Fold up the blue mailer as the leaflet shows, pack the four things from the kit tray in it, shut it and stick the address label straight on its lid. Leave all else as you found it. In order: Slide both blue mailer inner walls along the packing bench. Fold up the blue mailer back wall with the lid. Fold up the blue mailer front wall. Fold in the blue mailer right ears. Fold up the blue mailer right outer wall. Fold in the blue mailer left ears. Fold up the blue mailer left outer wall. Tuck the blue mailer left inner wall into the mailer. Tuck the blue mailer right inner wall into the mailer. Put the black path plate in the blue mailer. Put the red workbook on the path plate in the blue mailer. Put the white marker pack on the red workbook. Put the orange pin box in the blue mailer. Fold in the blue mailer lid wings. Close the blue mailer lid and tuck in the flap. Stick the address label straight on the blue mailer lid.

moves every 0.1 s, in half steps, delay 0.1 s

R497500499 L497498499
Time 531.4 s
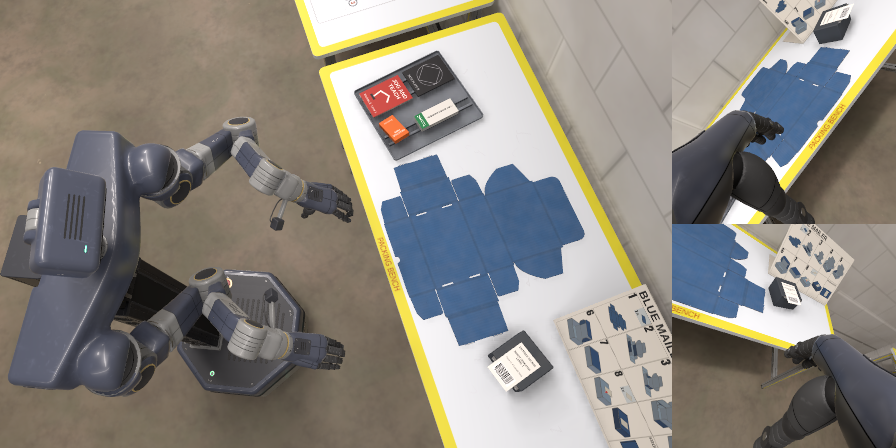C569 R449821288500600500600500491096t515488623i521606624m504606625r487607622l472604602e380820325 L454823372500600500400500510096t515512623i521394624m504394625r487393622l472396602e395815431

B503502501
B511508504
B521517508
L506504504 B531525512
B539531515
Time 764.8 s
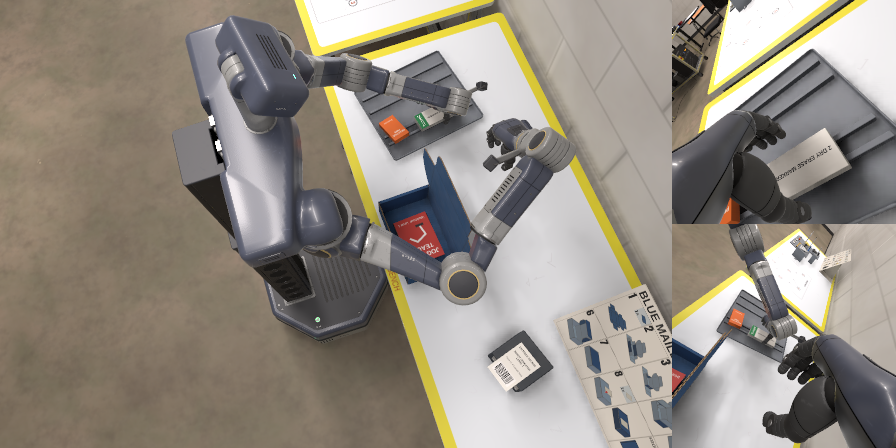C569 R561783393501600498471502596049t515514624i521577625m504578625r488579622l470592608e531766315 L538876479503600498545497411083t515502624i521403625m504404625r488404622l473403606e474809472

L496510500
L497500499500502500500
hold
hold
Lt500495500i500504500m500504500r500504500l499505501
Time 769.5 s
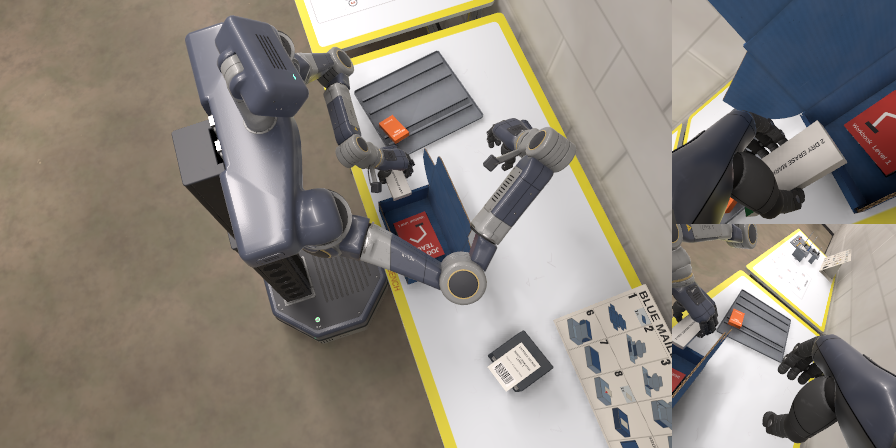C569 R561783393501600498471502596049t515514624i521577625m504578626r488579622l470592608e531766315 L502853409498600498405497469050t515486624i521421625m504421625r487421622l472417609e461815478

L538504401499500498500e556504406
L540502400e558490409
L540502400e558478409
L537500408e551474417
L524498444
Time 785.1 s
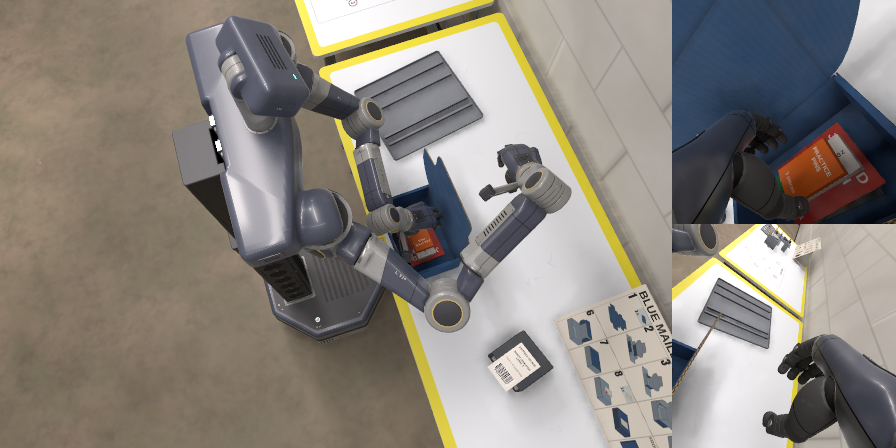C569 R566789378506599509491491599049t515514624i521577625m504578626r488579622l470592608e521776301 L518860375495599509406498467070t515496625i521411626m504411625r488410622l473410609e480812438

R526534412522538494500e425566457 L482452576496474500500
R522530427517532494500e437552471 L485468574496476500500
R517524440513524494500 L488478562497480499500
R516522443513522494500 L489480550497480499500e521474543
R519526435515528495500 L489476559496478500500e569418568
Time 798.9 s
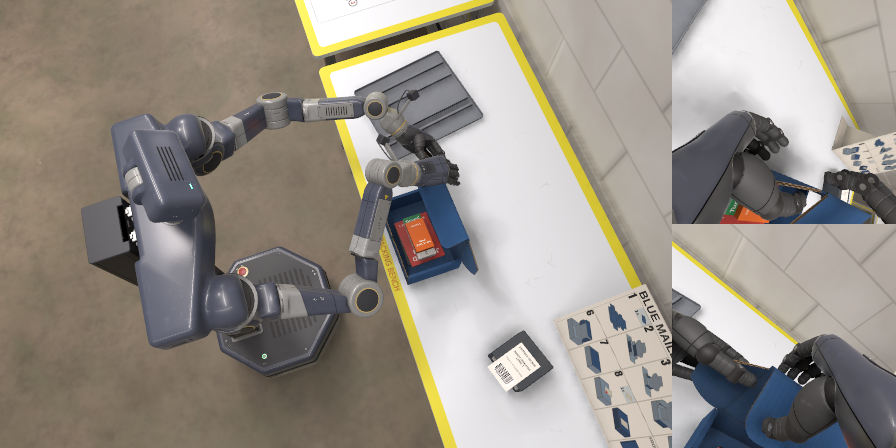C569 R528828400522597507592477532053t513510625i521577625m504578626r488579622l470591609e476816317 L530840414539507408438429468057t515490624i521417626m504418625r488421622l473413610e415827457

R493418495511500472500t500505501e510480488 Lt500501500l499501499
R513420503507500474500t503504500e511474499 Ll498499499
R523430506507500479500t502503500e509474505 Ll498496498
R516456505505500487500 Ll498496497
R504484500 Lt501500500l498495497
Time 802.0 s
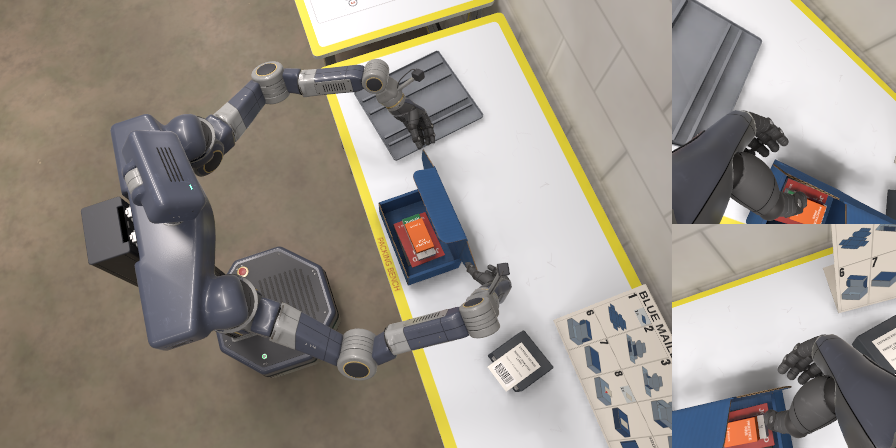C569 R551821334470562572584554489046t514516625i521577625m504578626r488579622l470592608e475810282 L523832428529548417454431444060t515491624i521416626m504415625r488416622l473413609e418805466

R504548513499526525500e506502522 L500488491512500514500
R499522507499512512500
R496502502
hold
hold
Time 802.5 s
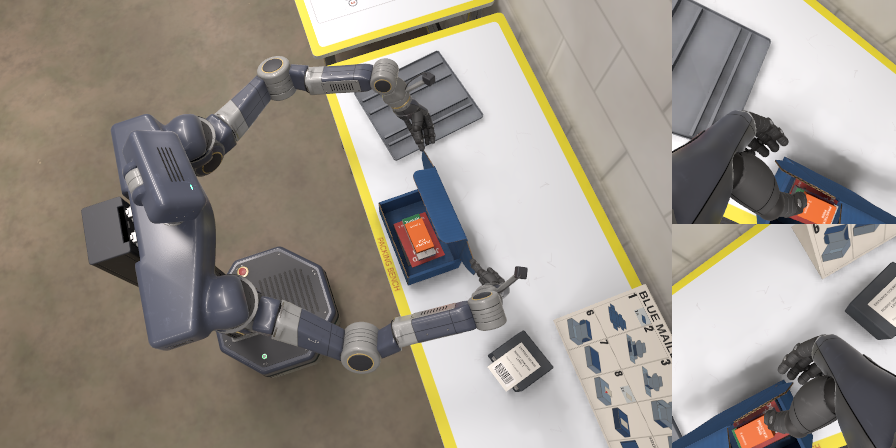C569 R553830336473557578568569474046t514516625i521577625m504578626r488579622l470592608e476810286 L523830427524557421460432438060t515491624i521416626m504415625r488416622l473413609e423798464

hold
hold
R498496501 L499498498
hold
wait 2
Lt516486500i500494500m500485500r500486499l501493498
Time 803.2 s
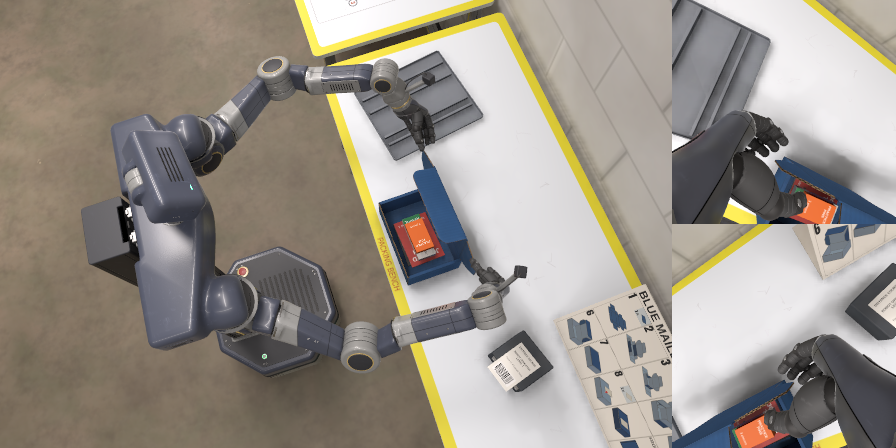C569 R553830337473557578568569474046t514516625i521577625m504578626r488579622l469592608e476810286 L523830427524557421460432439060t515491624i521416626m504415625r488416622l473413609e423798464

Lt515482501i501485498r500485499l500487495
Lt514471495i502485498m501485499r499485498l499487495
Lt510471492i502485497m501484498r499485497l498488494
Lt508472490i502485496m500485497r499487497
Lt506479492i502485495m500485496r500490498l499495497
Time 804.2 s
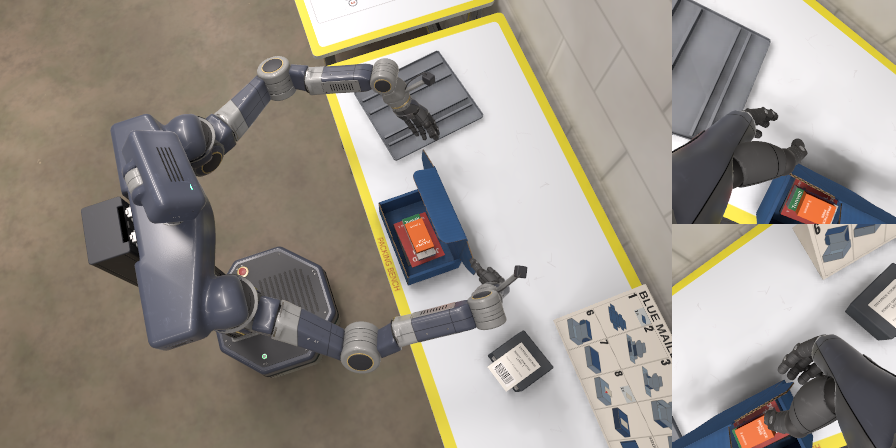C569 R553830337473557578568569474046t514516625i521577625m504578626r488579622l469593608e476810286 L523830427524557421460432439054t543440613i525373612m504370617r486381617l471393600e423798464

Lt509500497i501490492m500495498
Lt503502500i501491491m500495498
Lt503503501m500495498l500499500
Rt515519499i500514500m500513500r500515500l503509496 Li500495495m500496498
Rt516530494i500513500m500515501l503508496 Lt503503501m500496498
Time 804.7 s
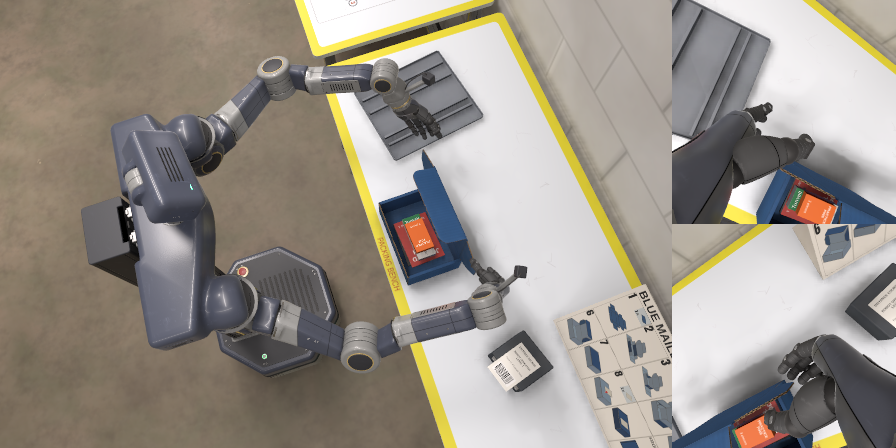C569 R553830337473557578568569474046t514517626i521578625m504578626r488579622l470593608e476810286 L523830427524557421460432439066t555443610i526362603m504361614r486379616l470391599e423798464

Rt514531492i501515499m500515501r500515499l502507496 Lt503503501m500497498
Rt510527489i502515498m500516499r499515498l499507496 Lt503503501i501496495
Rt508517492i502515497m500516498r499515497 Li501496495
Rt506509495i502515496m500516497r499513497 Lt502502501i501496495
Rt504503498i501515495m500516496r500510498l498506497 Lt502501500
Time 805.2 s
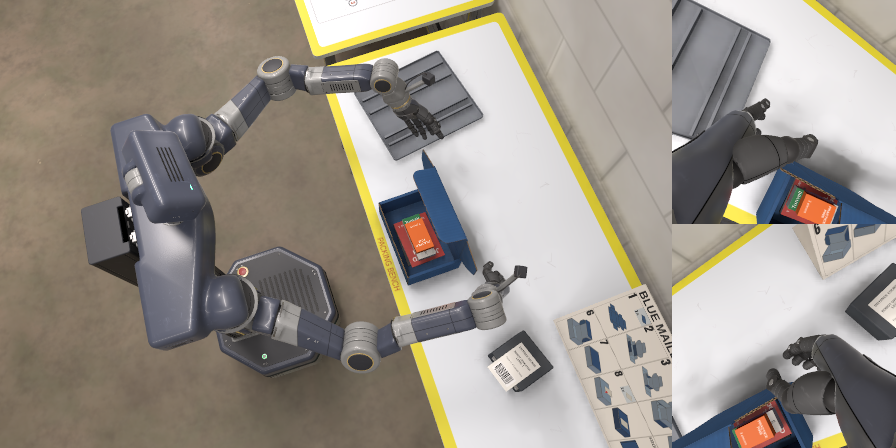C569 R553830337473557578568569474033t537559614i523606623m504608625r487608619l472602603e476810286 L523830427524557421460432439075t559447611i527356596m504358612r486379616l470393601e423798464

Rt503501499i501514494m500515495r500507499l498506497
Rt508500497i501514493m500515494r500506499
Rt517501494i501511493m500512495r499506498 Lt501498498
Rt511500497i501510493m500509496r499505498 Lt500497498
Rt504499500i501508494m500506498 Lt500497498
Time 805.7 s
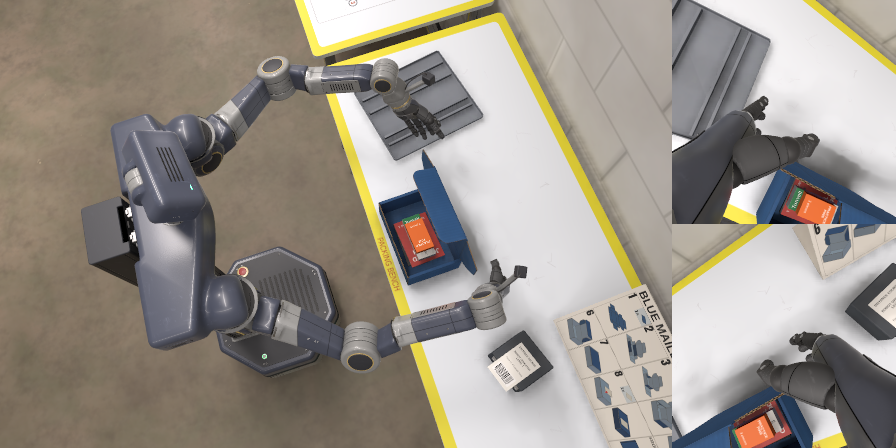C569 R553830337473557578568569474053t551560610i525626613m504629617r486619617l470607600e476810286 L523830427524557421460432439075t561446610i527354594m504358612r486379616l470393601e423798464

Rt503498501i501509492m500505498 Lt500497498
Rt503497501i501508493m500505498 Le506506495
Rt504496501i501508492m500505498 Lt501498498e509528487
Rt504496501i501508492m500504498 Le512544479
Rm500504498 Lt502500499e514544475
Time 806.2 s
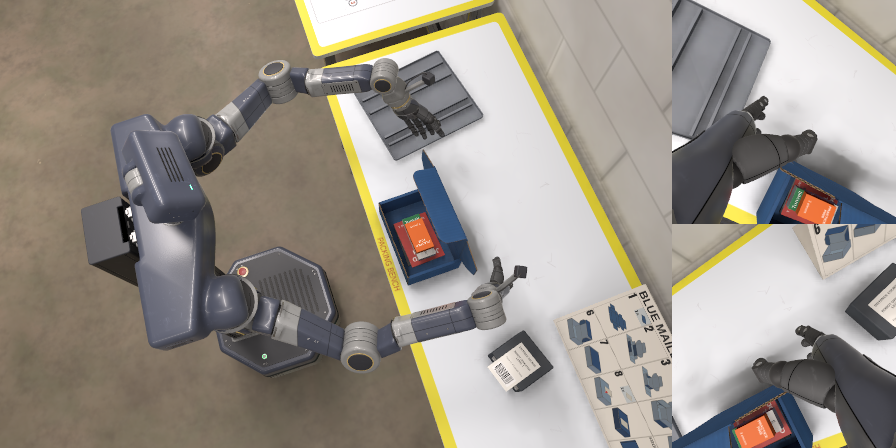C569 R553830337473557578568569474068t556556611i526640602m504638614r486621616l470607600e476810286 L523830427524557421460432439071t561442607i527354594m504358612r486379616l470393600e423801463

Rt503498501m500504498 Le514546471
Rt502498500i500501498 Lt502501500e515544468
Rt502499500i500502498 Lt503501500e517536467
Ri500502497 Lt503502500e516534465
Rt500502499i500503496 Lt503502500e517532463
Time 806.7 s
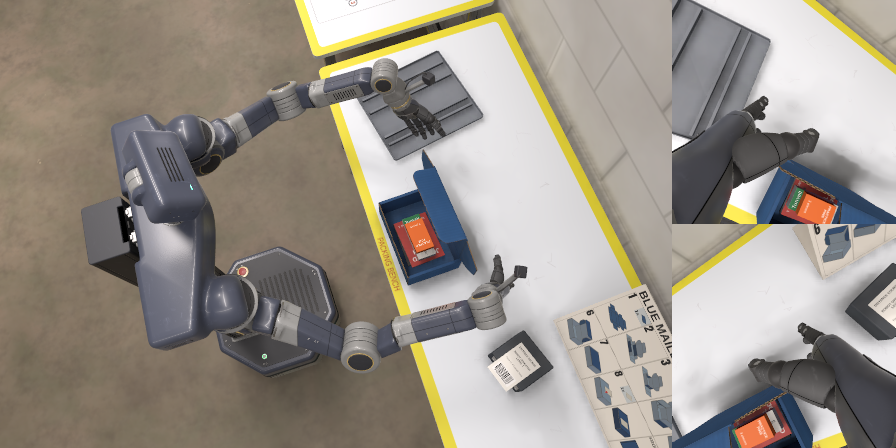C569 R553830337473557578568569474075t561553612i527644597m504643612r486621616l470607600e476810286 L523830427524557421460432439072t566443607i527354594m504358612r486379616l470393600e427815454

Rt500502498 Lt503502500e517528463
Rt500502498 Lt502501499
Rt500503498
Rt500503498 Lt501499499
Rt500503498 L496498502t500497498
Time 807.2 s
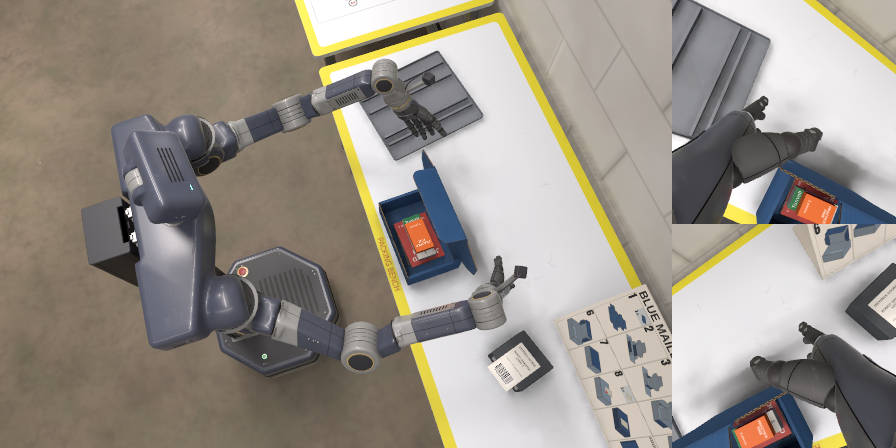C569 R553830337473557578568569474072t560556609i527644596m504643612r486621616l470607600e476810286 L523830427524557421460432439074t568445606i527354594m504358612r486379616l470393600e429819449

hold
Rt502502498 Lt500498498
Rt502500500 Lt500498498
Rt503499500
Rt503497500 Lt501499499
Rt504497500 Lt501499499
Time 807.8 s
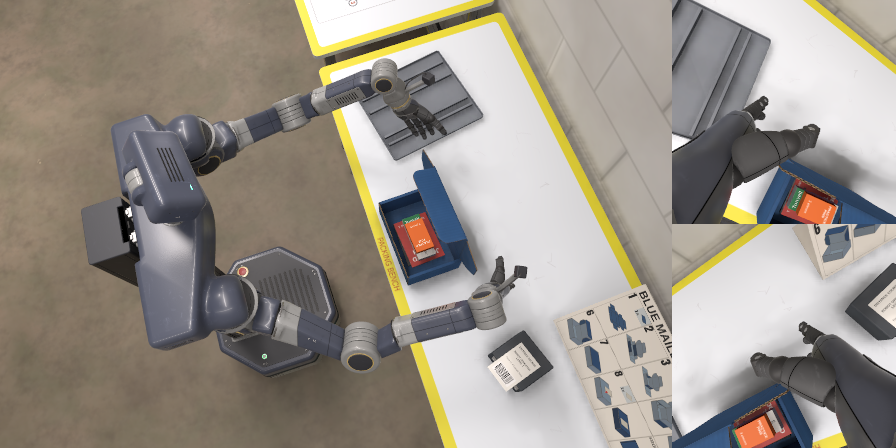C569 R553830337473557578568569474070t563558607i527644596m504643612r486621616l470607600e476810286 L523830427524557421460432439070t568441603i527354594m504358612r486379616l470393600e429819449

Lt502500499
Rt502499500 Lt502501499
Rt502500499 Lt503501499
hold
Rt501501499 Lt502501499
Rt501502498 Lt502501499
Rt500502498 Lt502500499
Rt500502498
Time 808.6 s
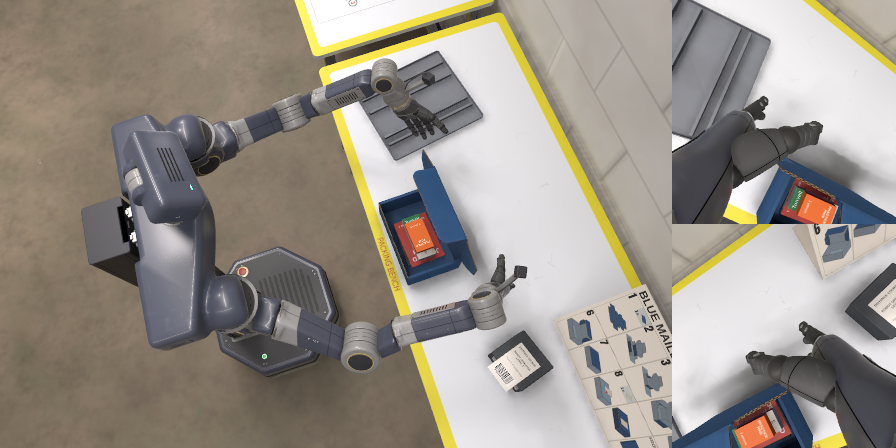C569 R553830337473557578568569474072t568557605i527645596m504643612r486621616l470607600e476810286 L523830427524557421460432439071t574442600i527354594m504358612r486379616l470393600e429819449

Rt500502498 Lt501496497
Rt500502498 Lt501499499
Rt500502498 Lt501499499
Rt501501499 Lt501500499
Lt502500499
Rt502499500
Rt503498500 Lt501500499
Rt503498500 Lt501500499
Rt503498500 Lt501499499
Rt503499500 Lt500499499
Rt502499499 Lt500499499
Rt502500499
Lt500499499
Rt500502498 Lt500499499
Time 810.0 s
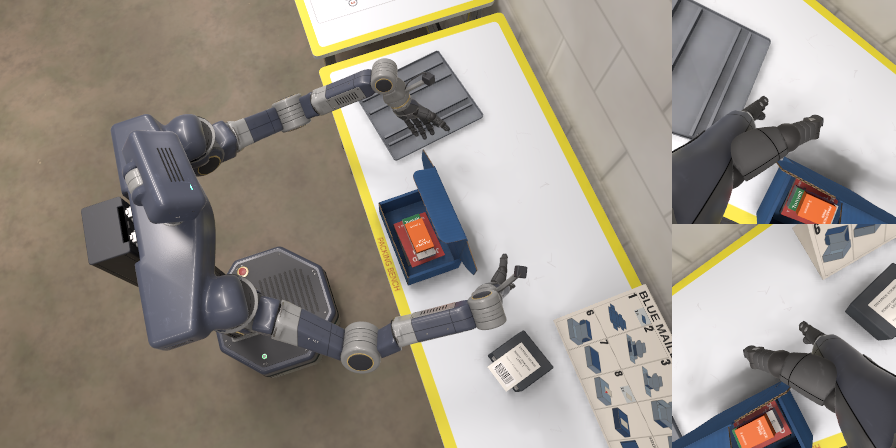C569 R553830337473557578568569474072t575557601i527645596m504643612r486621616l470607600e476810286 L523830427524557421460432439067t578438595i527354594m504358612r486379616l470393600e429819449

Rt500502498
Rt500502498 Lt501499499
Rt500502498 L496498500t500499499
Rt500502498 Lt499500500
Rt500502498 Lt498501502
Lt497501503
Rt501501499 Lt496501503
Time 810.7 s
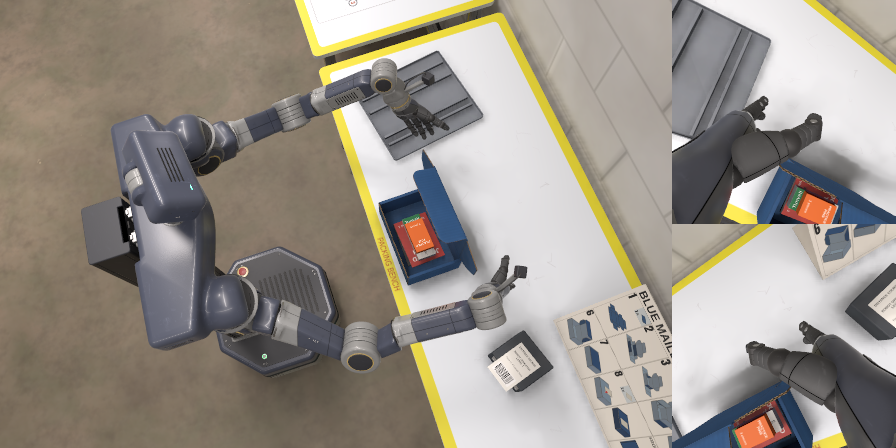C569 R553830337473557578568569474067t575561597i527645595m504643612r486621616l470607600e476810286 L523830427524557421460432439066t577437595i527354594m504358612r486379616l470393600e429819449

R491498513t501501499 L502498486t497502503
R483498533t502500499 L507500465
R480500545 L510500453500498500500t499501501
R479502548t502500499 L510502448t499501501
R483500537 L507500459t500500501
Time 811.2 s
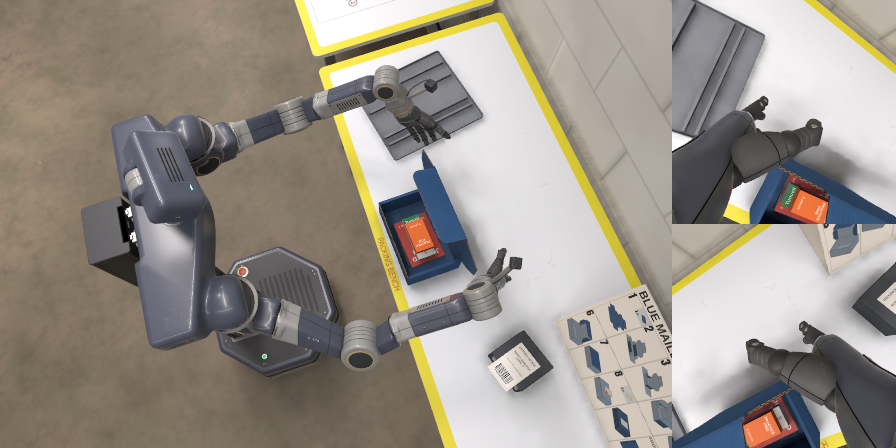C569 R551830343473557578568568474067t577562596i527645595m504643612r486621616l470607600e476812288 L525830420525557421461432438068t573440599i527354594m504358612r486379616l470393600e431819447

R488498521 L504498476t501500500
R490498512t499499501 L501498488t502500500
R492498511t498499502 L500500491t502501500
R495498507t497499503 L499500494t502501500
Rt497499503 L496498497t502502500
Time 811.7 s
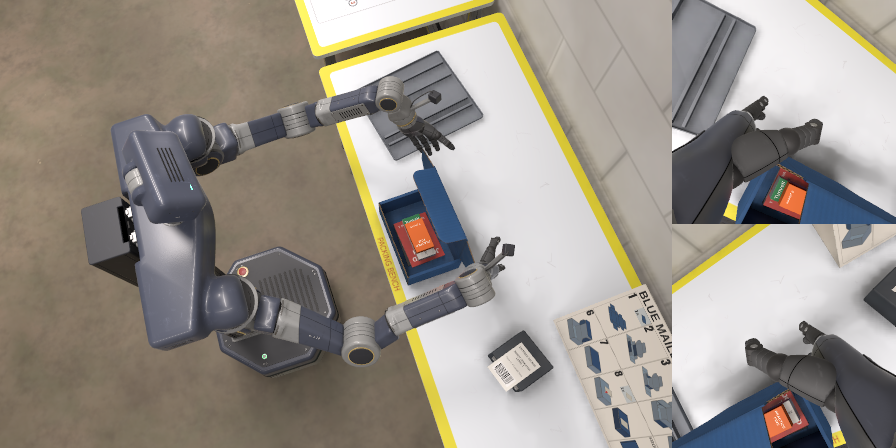C569 R548830349473557578568568474067t577562596i527645595m504643612r486621616l470607600e476814290 L526830413525557422461432438069t575440599i527354594m504358612r486379616l470393600e433819444

R488500499t497499502l498501500 L491498495t502501500
R474498497t498498502l495502499 L482498491
R465498497 L473498486t501500499
R463498498t500499500l498500500 L469498482t501500499l499499500
R464498500500498500500t501500500l503500501 L472498480t501499499l500499499
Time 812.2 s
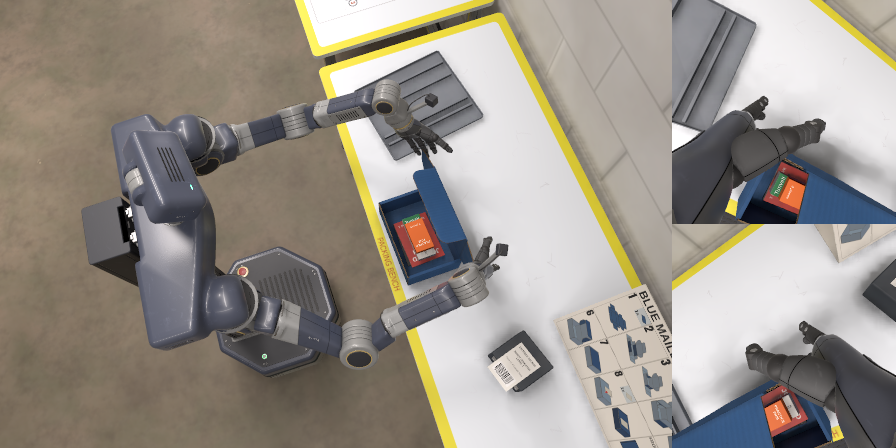C569 R543830349473557578568568474069t573560600i527645595m504643612r486621616l465609599e473819287 L523830411525557422461432438070t577442599i527354594m504358612r486379616l470393600e431823444

R466498503r501500501l504500500e489512487 L474500479t500498499r499501500
R467500505t501500500r501499502l504500500 L475500477t500498498r499502501l500499500
R466498508t502499500r501498503 L478500473r499503501
R473498509t502499500r500497502l501500500 L485498478t500499498r499503502
Rt502499500r499496502l499499501 Lt500498498l499501501
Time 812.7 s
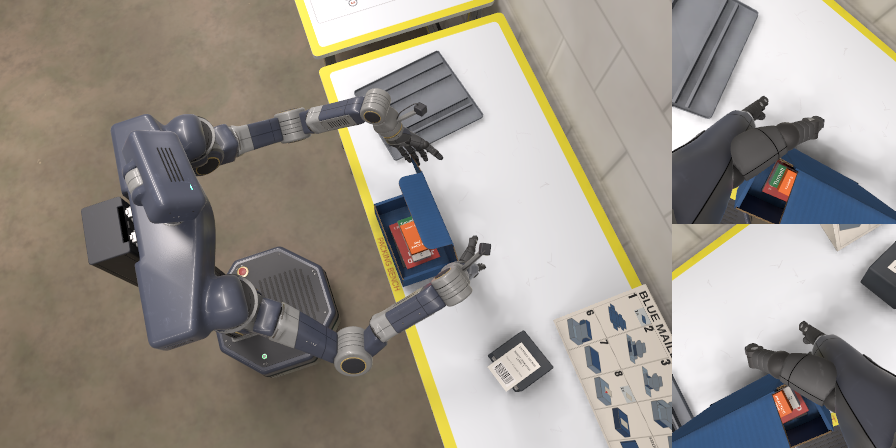C569 R535830350473557577568568474070t575559600i527645595m504643612r487622617l470608600e470823285 L517830405525557422461432438068t578440597i527354594m504358612r486379616l470392600e429826443

Rt502499499r498500499l497498502 Lr500502502l496499500
Rr498503497l496497502 Lt499498498r501501501l495497498
Rt501500499r498505495l499500500 Lt499498498r501499500l497498499
Rt500502499r499504496l503502499 Lt499498498r501497498l502498499
Rt500502499r500500499 Lt499498499r501496497l505500500
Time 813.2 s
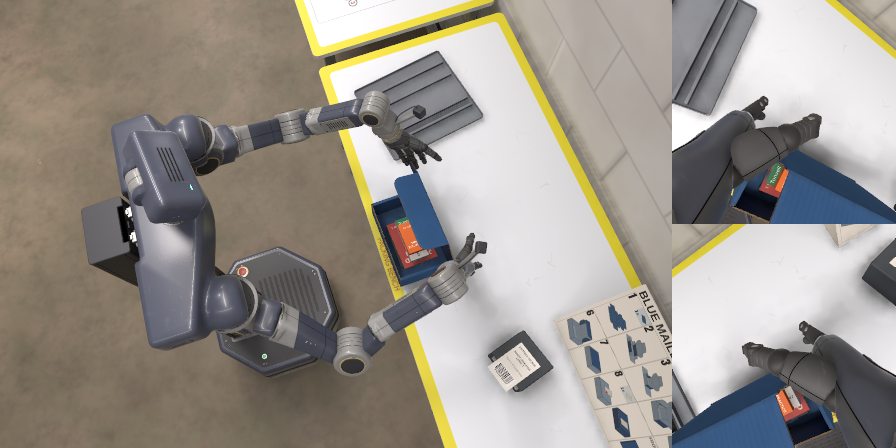C569 R534830351472557577568568474071t578558599i527645595m504643612r485623614l466606601e470823285 L516830404525557422461432438065t577436594i527354594m504358612r486380617l465392600e429826443

R497498499t500502498r501497502 Lt499497499r500497497
Rt500502498r502496504 L496500500t497498500r499498498
Rt500502498r502495505l501501499 Lt496500502r497501500l500501501
R499496494t499503498r502495504 L495498509t496501503r496503502l498502502
R511490468r501494504 L488490535t496501502r496506504l496503502
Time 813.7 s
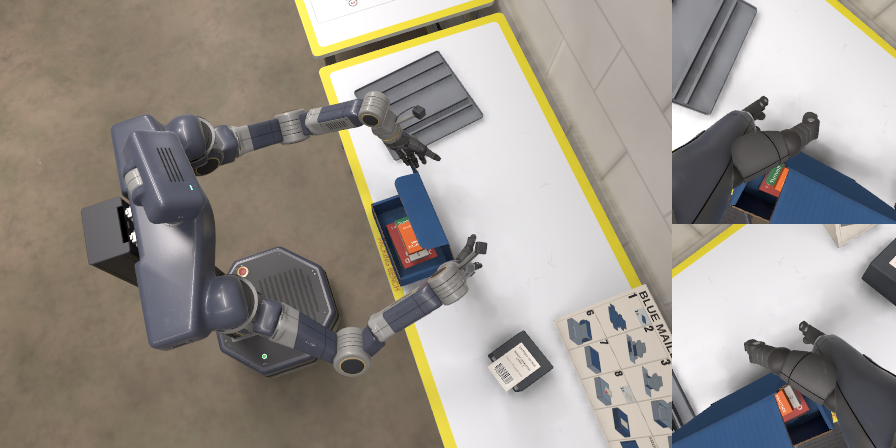C569 R534830350472557577568568474068t578561596i527645595m504643612r486622616l470607601e470823285 L516830404525557422461432438062t574434593i527354594m504358612r486377614l469392600e429826443

R521484443502498495500t499502498 L483484560502504495500t497501502r498506505l499500500
R521482443505488482500t500502498r499501499 L484482563506512481500t498501502r501505504l502497499
R519482453506480468500r498504497 L486484554512522470500t499502501r503500501l504497498e463512529
R515486463509476460500t499502499r499504497 L491484540515526463500t500502501r502497498
R513488471511474459500t498501501 L494486532517528463500t500501501r501496497
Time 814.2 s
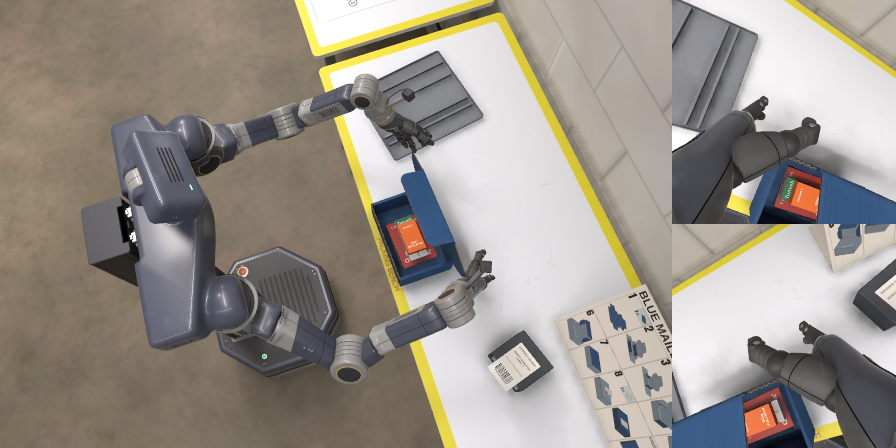C569 R539826338473558577579559482064t577565593i527645595m504643612r486618618l471605601e468822280 L513827417525558422447441439064t569435597i527354594m504358612r485383620l469393600e422828449

R513488476509474460500t496500502r500501499 L495488531517528463500t498499501
R513488476509472460500t496499503 L494488529516528461500
R513488476511472459500t497498503 L494488529516528461500t499499500
R511488477511474459500t498498502e489510492 L494490529516528461500t501499499
R510490475511474459500t499498502 L494490529516528461500
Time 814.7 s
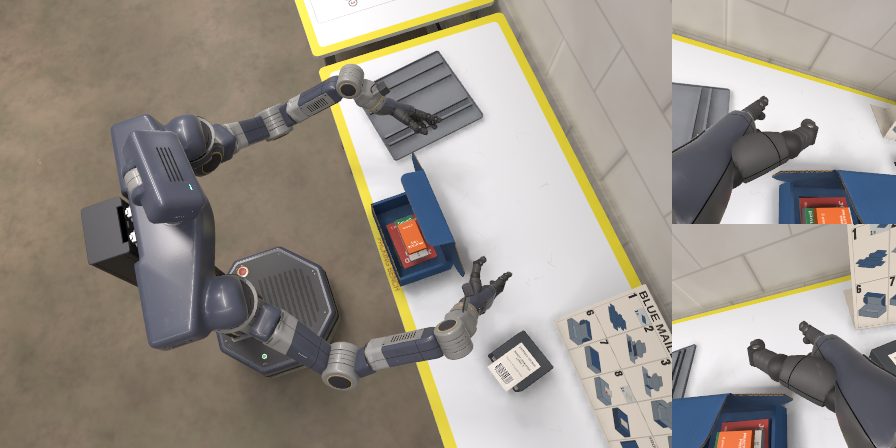C569 R543823331477561576596524511064t572565596i527645595m504643612r486621616l471605601e464827277 L513824426526561425416476452064t568435598i527354594m504358612r486379617l470392600e413834451

R509490478508476462500t499498502 L495488527514524464500
R505494488505486478500t500498501 L496494515508514480500t502500499
Rt501498501 L496498506504504494500t503501499
Lt503502500
R496498500t502499500 Lt503502500
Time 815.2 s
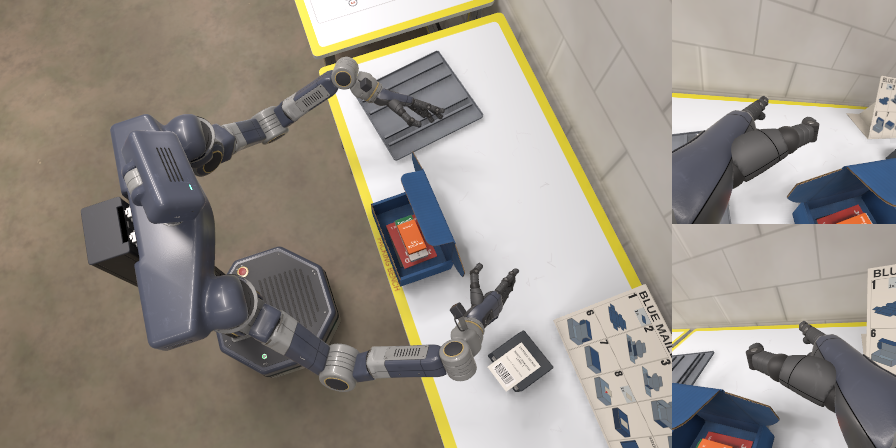C569 R546822327480562576596498527067t571562598i527645595m504643612r486621616l471605601e463828276 L512822431528562426406502466064t571435596i527354594m504358612r486379617l470392600e409837451

Rt502499500 Lt503502500
Lt502504502i499503503m500504503r501504502l501502502
Rt502499500 Lt489533521i495528524m500533513r502513505l502503502
Lt459561529i494539529m500528511
Lt447560522i496533522m500522507r501508503l501501501
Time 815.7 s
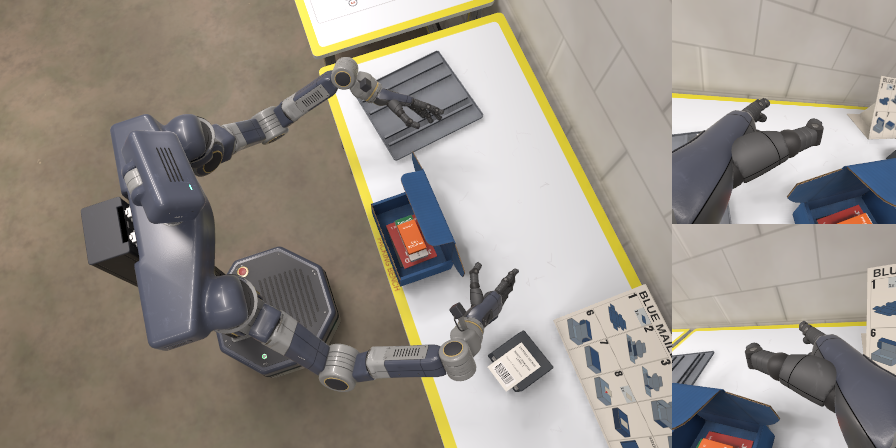C569 R546822326480562576596498527069t574560599i527645595m504643612r486621616l471606601e462828276 L512822431528562426406502466066t573446603i525362603m504369618r487385619l471394601e409837451

Rt501500500 Lt458539507i498516508m500510502
Lt480520498r500501500
Rt501500500 Lt491510497
Rt501500500 Lt494506498
Lt496502499
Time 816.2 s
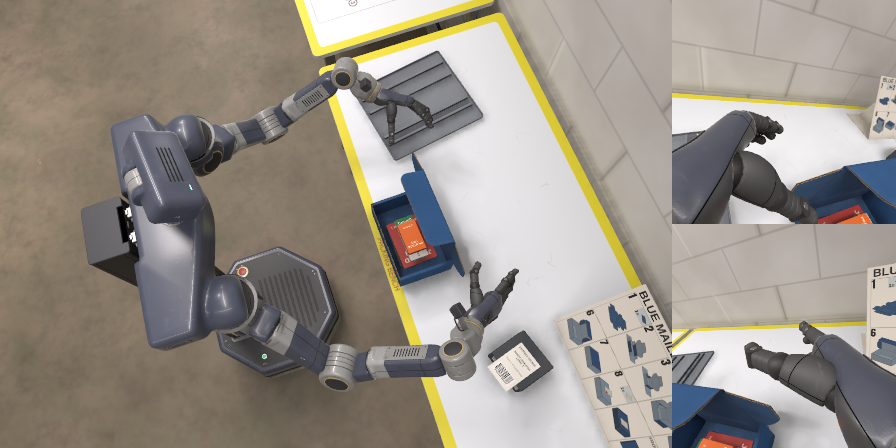C569 R546822327480562576596498527069t576560599i527645595m504643612r486621616l471606601e462828276 L512822431528562426406502466096t518511624i521394624m504394625r488393622l471396602e409837451

Rt501499500
Rt502496501i500499501
Rt494484512i498490511m500493504r500499501
Rt476458524i496476521m500481510r501495502l500501500
Rt451447524i495468523m500476511r501490504l501500500
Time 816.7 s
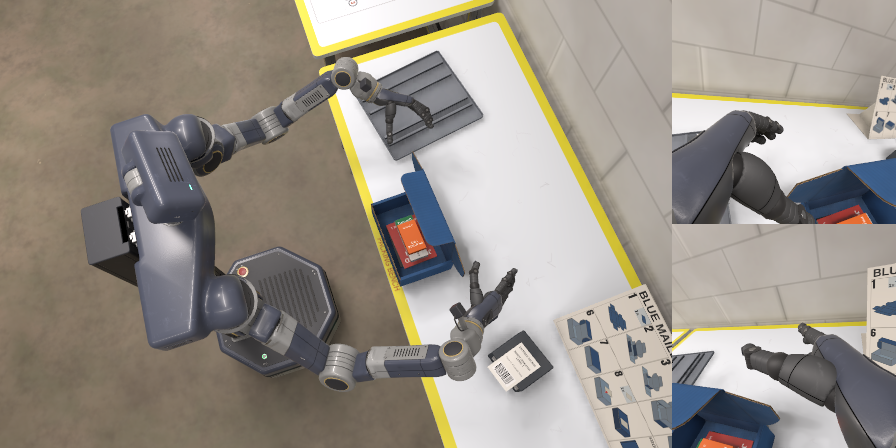C569 R546822326480562576596498527072t576554602i526641600m504641613r486621616l471606601e462828276 L512822431528562426406502466096t515512623i521394624m504394625r488393622l472396602e409837451

Rt448450511i497477514m500477508r501489504l501498501
Rt463473502i499486507m500485505r501492503
Rt486484497m500489502
Rt494492498r500498501l501499501
Rl501500500
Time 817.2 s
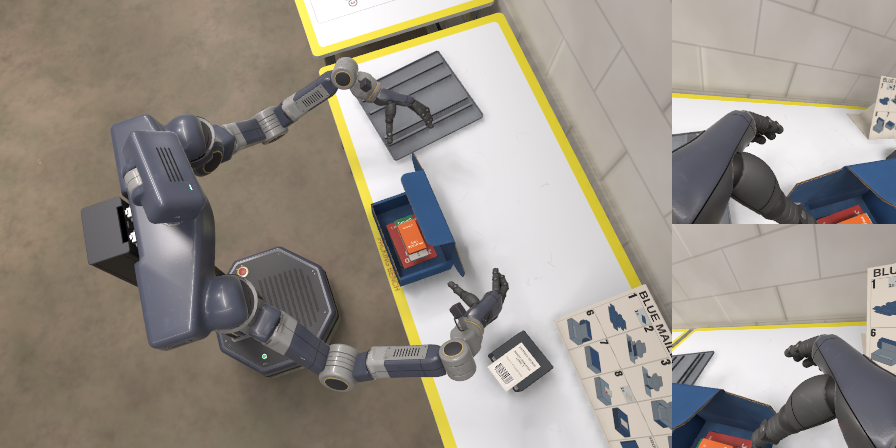C569 R546822327480562576596498527096t518493625i521606624m504610626r488608621l471604602e462828276 L512822431528562426406502466096t515512623i521394624m504394625r488393622l472396602e409837451

hold
hold
hold
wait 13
R492510515t499504501i499492501m500496500r500496500l500498502 L499510485t500491501i500508501m500505500r500504500l500503502
R486522529501500497500i499491501m500495500r500495500l500497502 L502522468499498498500t500490501i500509501r500505500
